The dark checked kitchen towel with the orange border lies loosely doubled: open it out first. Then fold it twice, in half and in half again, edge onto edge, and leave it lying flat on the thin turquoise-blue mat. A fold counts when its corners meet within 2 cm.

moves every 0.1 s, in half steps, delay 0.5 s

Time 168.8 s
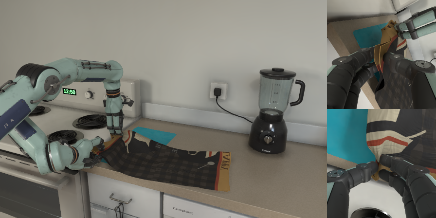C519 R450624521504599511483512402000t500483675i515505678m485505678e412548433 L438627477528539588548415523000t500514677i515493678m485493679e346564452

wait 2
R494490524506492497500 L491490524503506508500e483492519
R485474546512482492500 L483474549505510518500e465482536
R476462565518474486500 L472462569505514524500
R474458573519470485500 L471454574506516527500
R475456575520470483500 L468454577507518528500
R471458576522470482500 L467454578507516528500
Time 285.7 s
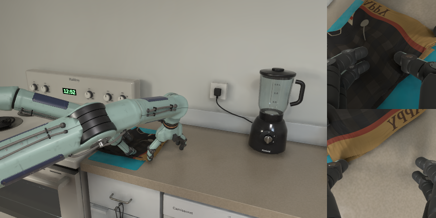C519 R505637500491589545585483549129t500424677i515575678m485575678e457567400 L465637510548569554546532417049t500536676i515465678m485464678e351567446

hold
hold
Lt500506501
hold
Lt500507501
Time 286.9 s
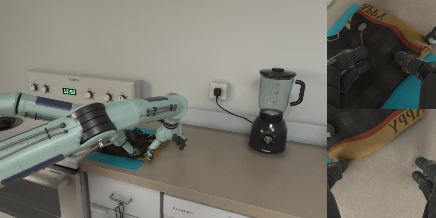C519 R505637500491589545585483549129t500424677i515575678m485575678e457568400 L469636508548569554546532417052t500538677i515465678m485464678e353572444

L548486503508510488500
L544498502505508491500
R502510504 L524502503t500499500
Rt500499499
L503502503501500499500
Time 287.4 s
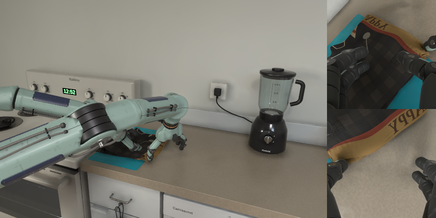C519 R505637500491589545585483549129t500424677i515575678m485575678e457568400 L472628509555564554544534417053t500539677i515465678m485464678e352567445

Rt500498499
Rt500498499
L504504504
L513510495
L520518483
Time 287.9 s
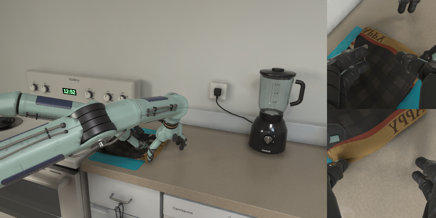C519 R505637500491589545585484550129t500424677i515575678m485575678e457568400 L478627508559560554542534416051t500537677i515465678m485464678e354573443

L520526481
L514528488
L506528497
L500522503
L493518505
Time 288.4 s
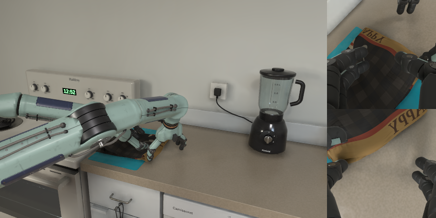C519 R505637500491589545585483550129t500423676i515575678m485575678e457567400 L479629507559560554542534416051t500537677i515465678m485464678e356575442

L488514508e493464499
L485512508
L483510506
L485508508
L485508508
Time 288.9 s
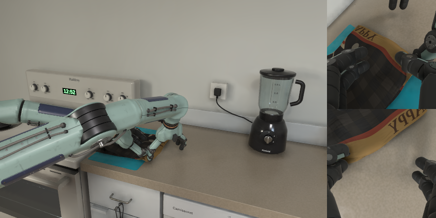C519 R505637500491589545585483549129t500423676i515575678m485575678e457567400 L480634504559560554542534416051t500537677i515465678m485464678e357577441

L492512506
L496514504
L500512503
Rt500499501
hold
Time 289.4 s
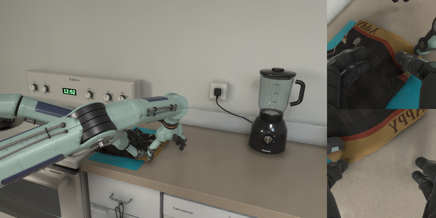C519 R505637500491589545585483549129t500423676i515575678m485575678e457567400 L475636506559560554542534416051t500537677i515465678m485464678e354569442

hold
R507502504
R514498505
R523498510
R526500516t500501500
R522508517 L502510504
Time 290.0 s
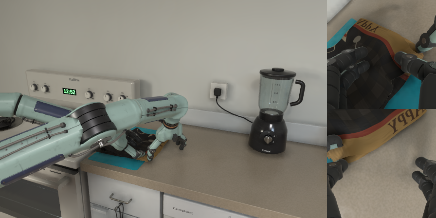C519 R505637500491589545585484549129t500423677i515575678m485575678e457567400 L475637506559559554543534416050t500537677i515465678m485464678e354569442

R512514516 Lt500501500
R502512513 L500504503
R495508512t500501500 L502498504
R492508512t500500499 L502496504
R489508512t500500499 L503496503
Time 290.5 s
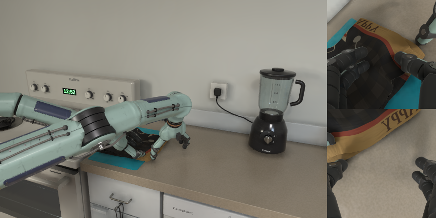C519 R509636502491589546585483550129t500423677i515575678m485575678e455573406 L475637506559560554543534416050t500537677i515465678m485464678e354569442

R489508512 L503498503
R489508512 L503500503
R492506512
R493506510
R496506507t500499500 L502508504
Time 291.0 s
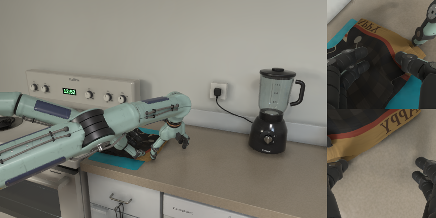C519 R508637503491589545585483550129t500424677i515575678m485575678e455574408 L474636506559560554542534416050t500537677i515465678m485464678e354568442

L500510503
L500514503
L503514503
L503514503
hold
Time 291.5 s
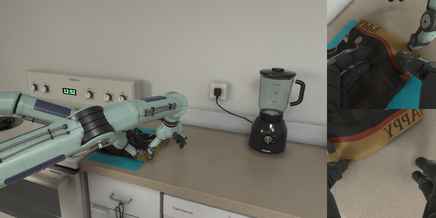C519 R505637505491589545585483550129t500424676i515575678m485575678e455572407 L475635506559560554542534416050t500537677i515465678m485464678e354568442

Rt500498501
hold
hold
R506496505503500497500
R510482507506500497500
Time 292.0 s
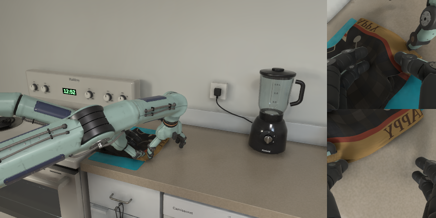C519 R505637504491589545585483550129t500423677i515575678m485575678e455571406 L475637506559560554543534416049t500536676i515465678m485464678e354568442

R508464518508500497500
R503458532508500497500t500501500 Lt500502501
R489472542508500497500
R481496539506500497500
R483518528
R488534516
R493540507 L502510504t500502501
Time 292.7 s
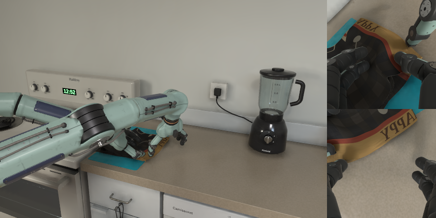C519 R506631506493587549585480549130t500422677i515575678m485575678e454569406 L475637506559560554542534416049t500536676i515465678m485464678e354568442

R500534503 L502508504
R503520503 L499502504t500503501
Rt500500499 L497496506
R504512504 L488498511t500502500
L479500514t500500499
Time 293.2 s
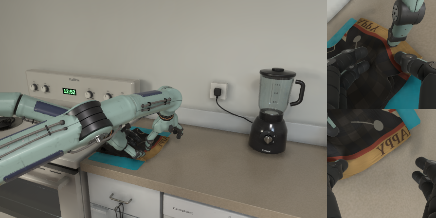C519 R502633513494585552584477548129t500423677i515575678m485575678e454569407 L474637506559560554543534416050t500536677i515465678m485464678e354568442

L471502520t500499499
R504510504 L469502523t500498499
L464506524
L463506523t500498500
Rt500499500 L463506523t500498500
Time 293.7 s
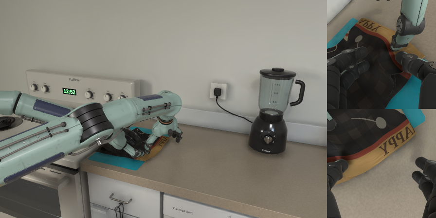C519 R501635513493585552585478548129t500424677i515575678m485575678e454570407 L473636507559560554542534416052t500539678i515465678m485464678e353566442

L464506524e489466488
L467506524t500498500e492470488
L471504520e494474489
L482502514e495480490
Rt500499501 Le500490492
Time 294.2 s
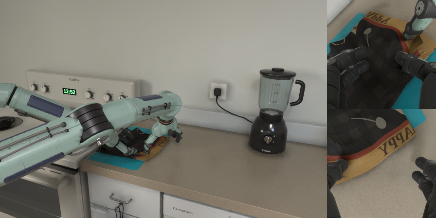C519 R501635513493585552585478548129t500424676i515575678m485575678e454570407 L463635512559559554542534416051t500538677i515465678m485464678e348556444

Lt500501500
hold
Rt500499500
hold
L503506503
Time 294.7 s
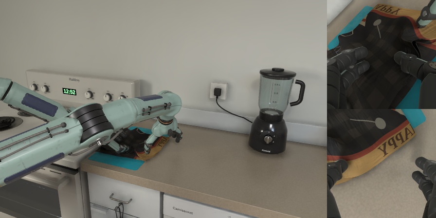C519 R501635513493585552585478548129t500424676i515575678m485575678e454570407 L456636516559560554542534416049t500536677i515465678m485464678e347552443

L504508501
L501510501
L493508505
Rt500499499 L488506508
L484506512
L482504514m500501500
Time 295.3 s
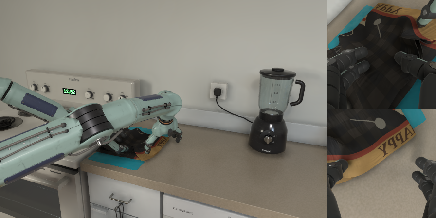C519 R501635513493585552585478548129t500423677i515575678m485575678e454570407 L456636516559560554542534416050t500537677i515465678m485464678e347552442

Rt500499500 L478504515
L475506515
L475506513e481478512
L477506514m500499500e469478531
L479506514
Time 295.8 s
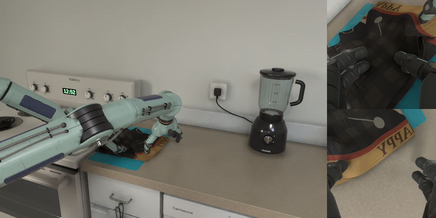C519 R501635513493585552585478548129t500423676i515575678m485575678e454570407 L452636517559560554542534416050t500537677i515465678m485465678e348550439

L486506512
Rt500502501 L493506507m500498500
hold
hold
Rt500503501
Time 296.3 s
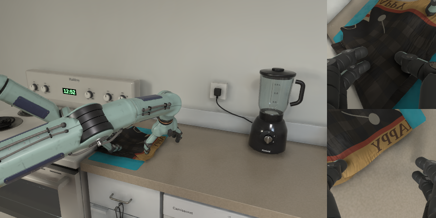C519 R501635513493585552585478548131t500421676i515575678m485575678e454570407 L446636519559560554542534416050t500538677i515465678m485466678e343547443

L500506506t500498499m500498500
R506508503 L503500503
R504508504t500504501 L507492501
Rt500504500 L507486501t500499500
R507508504 L506482505500498500500
L503484506t500501500m500501500e534494436
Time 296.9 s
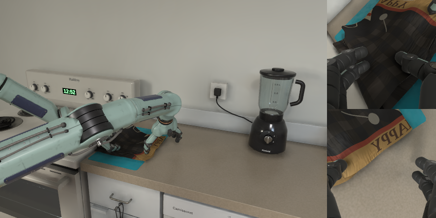C519 R501635513493585552585478548131t500422677i515575678m485575678e454570407 L446636520559560554542534416051t500538677i515465678m485465678e342546444

R509508502 L503482506500498500500m500501500e546506417
R514506499503500497500 L501470511500494500500t500501500e544512413
R517506499 L497458521500490500500e537514423
R521506498503500497500t500501501 L493458529501490501500e527516443
R524506495504500496500 L489464539501488501500e520516466
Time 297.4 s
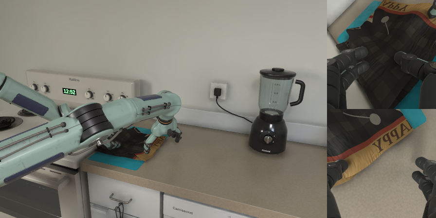C519 R501635513493585552585478548128t500424676i515575678m485575678e454570407 L446633520559560554543534416050t500536676i515465678m485464678e347545435

R525508493 L489472544500488500500e516520479
R525510493 L491478543500488500500e514522488
R525510496t500500501 L492490541500490500500e513526495
R525510496t500499500 L491494543500490500500e509522502
R522510496 L492500536501492501500e506518503
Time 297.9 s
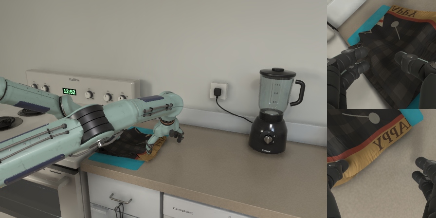C519 R504635512494584553585476547128t500424677i515575678m485575678e455571406 L444623525555560558549534420050t500537676i515465678m485464678e356551420

R518510498 L494502527503494500500e504510498
R516502501 L497504516501496499500
R510492504t500501500
R509472505
R507452507503500497500
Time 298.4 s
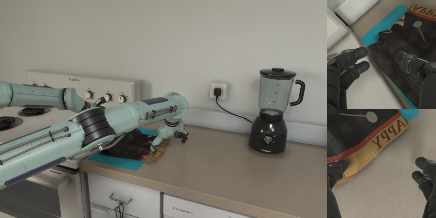C519 R508635510494584554585476547129t500423677i515575678m485575678e455573406 L441619535549560563556534424050t500537676i515465678m485464678e359558421

R506454508503506500500
R502472510502518507500
R497486516499528513500
R494486519499536516500
R494484519501540517500e501468484
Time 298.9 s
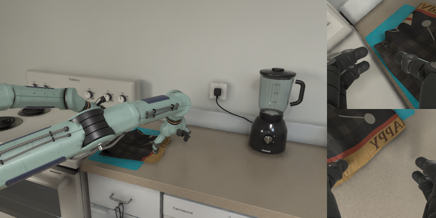C519 R510629509495584554584475547129t500424677i515575678m485575678e454572407 L440619537548560564557534425050t500537676i515465678m485464678e359559421

R492484517499540518500e498472487
R492484517499538518500 L503504503
R491482519501538517500
R492484517502540518500
R492482517504540517500
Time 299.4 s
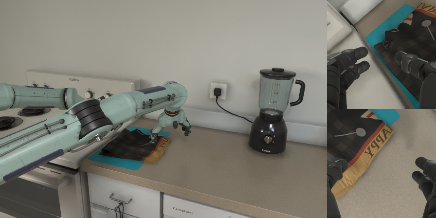C519 R509623512500583556596484523129t500424677i515575678m485575678e453566406 L440619537548560564557534425050t500537676i515465678m485464678e359559421

R494486516504536517500
R494488516504532514500
R498492511502522510500
hold
hold
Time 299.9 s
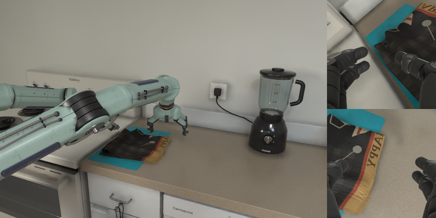C519 R507618516506583555600499491129t500424677i515575678m485575678e451562407 L440619537548560564557534425050t500537676i515465678m485464678e359559421

R503504503500500500500
hold
hold
hold
hold
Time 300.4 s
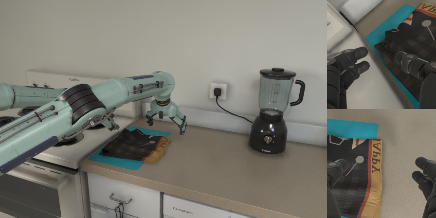C519 R506615518510583556596508472129t500424677i515575678m485575678e449558408 L440619537548560564557534425050t500537676i515465678m485464678e359559421

hold
L499502501
hold
L500504503
hold
R502504504
R505506507500502497500 L503504508
R514516521502506491500 L510510528501500496500
R523528537506510484500 L518518552504502493500
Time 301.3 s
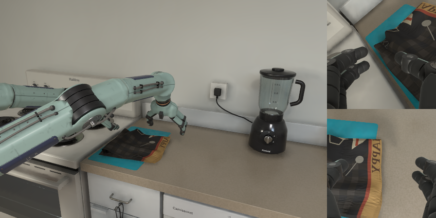C519 R506615518510583556596508472129t500424677i515575678m485575678e449558407 L440619537548560564557534425050t500537676i515465678m485464678e359559421

R532538551509514478500 L525524571507502490500
R535540556511516473500 L529524578506502487500
R535540556513516471500 L529524578508502485500
R534542552513516474500 L528526577509502487500
R528544544510512480500 L524538560507502490500
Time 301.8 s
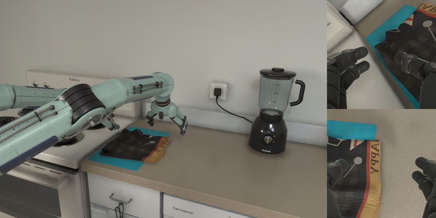C519 R508617520515581556595504469129t500424677i515575678m485575678e448559409 L441620540549558565558534426050t500537676i515465678m485464678e359562427

R521548533508508485500 L519548542504502493500
R514546521505504491500 L514546523
R508540512 L509542514
R505528507 L509530508
R503524503 L506524505
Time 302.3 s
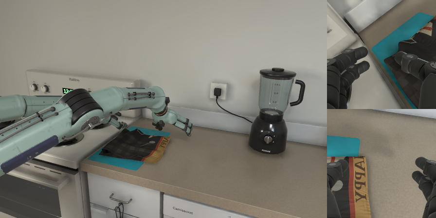C519 R517627533539570560589488456129t500424677i515575678m485575678e444566418 L448626559555549567560533427050t500537676i515465678m485464678e354581446

R503520503 L504516504
R503516503 L503514506
hold
hold
hold
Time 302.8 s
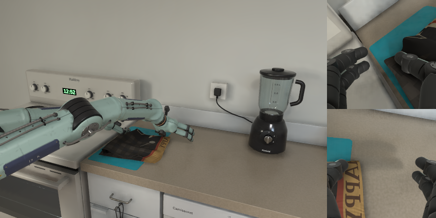C519 R519635536544566561587485454129t500424677i515575678m485575678e443571421 L450635562557547567560532427050t500537676i515465678m485464678e352590451

Rt500499500 L504504504
R502508504
hold
hold
L503506506
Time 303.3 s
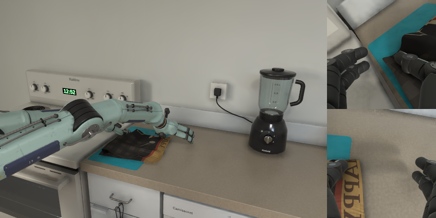C519 R519637536544566562587485454129t500424677i515575678m485575678e443572421 L450637562557547567560532427050t500537676i515465678m485464678e352592451

R503510503 L503508506
R507510501 L502506507
R513510501 L499506507t500500501
R515510498 L498506509
R515510498t500502500 L499506507
R515510498 L496506507
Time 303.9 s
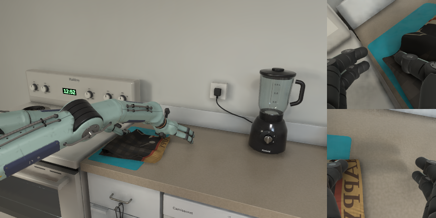C519 R519637536544565562587485454129t500423677i515575678m485575678e443572421 L450637562557547567560532427050t500537676i515465678m485464678e352592451

R517510499t500503500 L495504509
R518510498 L498504509
R515510498t500503501 L499506507
R511510499
Rt500504501
